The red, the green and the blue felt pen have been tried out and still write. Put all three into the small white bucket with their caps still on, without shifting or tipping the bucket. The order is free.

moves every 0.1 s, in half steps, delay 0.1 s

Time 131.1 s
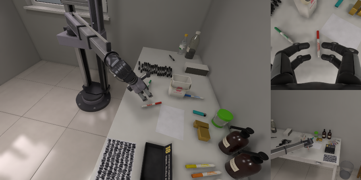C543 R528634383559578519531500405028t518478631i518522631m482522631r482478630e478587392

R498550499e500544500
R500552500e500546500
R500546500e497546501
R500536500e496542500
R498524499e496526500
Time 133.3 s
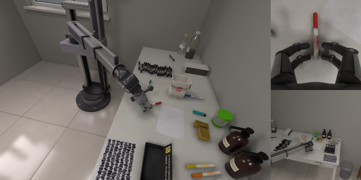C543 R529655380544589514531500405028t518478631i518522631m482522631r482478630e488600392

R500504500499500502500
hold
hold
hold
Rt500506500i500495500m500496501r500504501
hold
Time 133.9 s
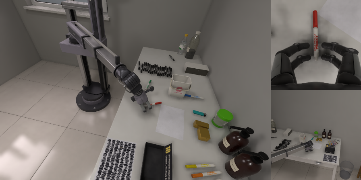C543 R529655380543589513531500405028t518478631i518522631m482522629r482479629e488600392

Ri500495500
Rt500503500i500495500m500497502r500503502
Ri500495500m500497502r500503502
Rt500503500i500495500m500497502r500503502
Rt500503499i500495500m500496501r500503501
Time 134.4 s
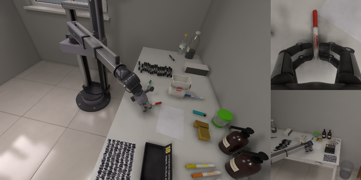C543 R529655380543589513530500405013t518485631i518514631m482516629r482484629e488600392

Rt500504499i500495500m500496501r500504501
Rt500504500i500495500m500496501
Ri500495500m500501502r500500502
Rt500503500i500495500m500502501r500498501
Rt500504500i500497500
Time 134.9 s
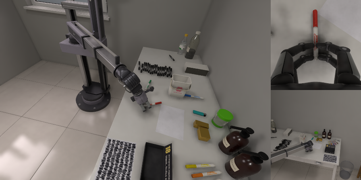C543 R529655380543589513530500405000t518490631i518506631m482513629r482487629e488600392

Rt500504500
Rt500504500r500498502
Rt500501498i500496497m500499500r500501500
Rt500503496i500491494m500494498r500506498
Rt500506494i500486491m500490495r500510495
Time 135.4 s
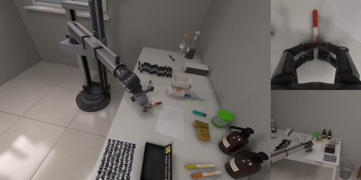C543 R529655380543589513530500405000t518493631i518505631m482513629r482487629e488600392

Rt500507495i500487491m500490495r500510495
Rm500490495r500510495
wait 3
R500496500
R500490500e501490498
R500478500e501478498
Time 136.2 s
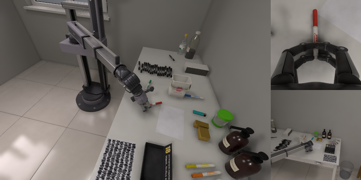C543 R529655380543589514531500405000t518493630i518503629m482512629r482488629e488600392

R500468500e501468498
R500456500e499460497
R500448500e497456498
R500440500e493454496
R500444500e497454498
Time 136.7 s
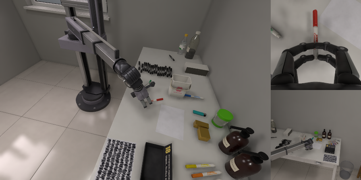C543 R529643380545588514531500405000t518493630i518503629m482512629r482488629e487589392

R500444500e499454497
R500446500500500504500e501454498
R500444500e499454497
R500444500e499454497
R500446500e500456500
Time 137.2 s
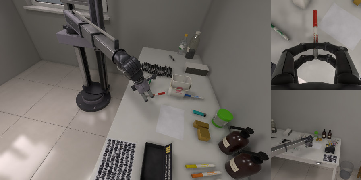C543 R529631380545588514531500405000t518493630i518503629m482512629r482488629e487577392

R500444500e498454499
R500446500e500454500
R500444500e500454500
R500446500e500456500
R500444500e500454500
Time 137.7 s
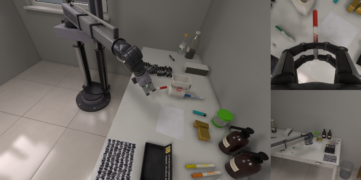C543 R529618380545588514531500405000t518493630i518503629m482512629r482488629e487564392

R500446500e500456500
R500446500e500454500
R500452500e503454499
R500462500e506458502
R502474501e504472500
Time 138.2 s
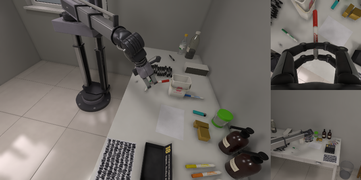C543 R529606380543589514531500405000t518493630i518503629m482512629r482488629e488552392

hold
R500500500
hold
hold
hold
R507500504497498498500
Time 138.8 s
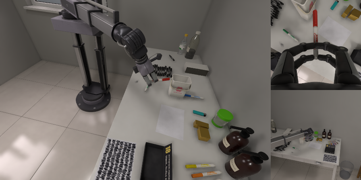C543 R529605380543589514531500405000t518493630i518503629m482512629r482488629e488550392

R517500511492496497500
R534500522483492496500
R547500530476488497500
R563500538466482497500
R577498542456478498500
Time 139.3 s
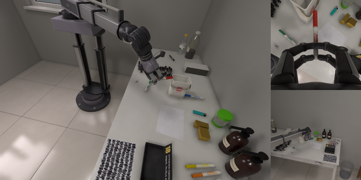C543 R537605385545589504537486408000t518493630i518503629m482512629r482488629e493550400

R586496541448476503500
R588492537445474508500
R589490531443474516500
R585486526441476522500
R579484522444478528500
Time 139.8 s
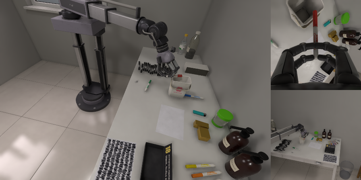C543 R560604394541587472559451436000t518493630i518503629m482512629r482488629e513550425

R570480516448480533500m500490495r500510495
R561480515453482541500
R557476518455486547500
R550474522462490552500
R544472528467492555500
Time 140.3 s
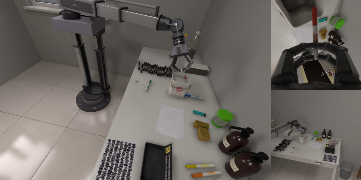C543 R577598399516577438587459472000t518493630i518503629m482511629r482488629e546550450

R537472531474494555500
R532474532479496551500
R522478528487498542500t500506497i500490494m500492496r500508496
R518482528493500533500t500503498i500494497m500496498r500504498
R511486519495502523500t500502499i500495498m500497499r500503499
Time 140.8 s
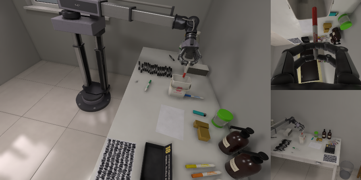C543 R583592406491567426598491480000t518493630i518504630m482511629r482488629e565551461

R509492513498500515500i500495497
Rt500503498i500494496m500496498r500504498
Rt500505497i500493495m500495497r500505497
R499500502i500491495m500494497r500507497
Rt500506496i500490494m500492496r500508496
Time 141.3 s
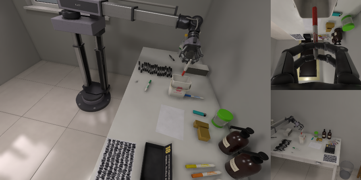C543 R585590408485564425598500480000t518492630i518503630m482511629r482488629e571550464

R500500500t500507496i500489493m500491495r500509495
Rt500508495i500488492m500490494r500510494
R500500496
R500498493
R500494493496500502500
R499488497492500502500
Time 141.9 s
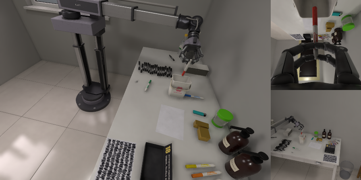C543 R585590407485564425598500480000t518493630i518503630m482511629r482488629e571550464

R500488500
R498492499494500501500
R499494497
R500498500
hold
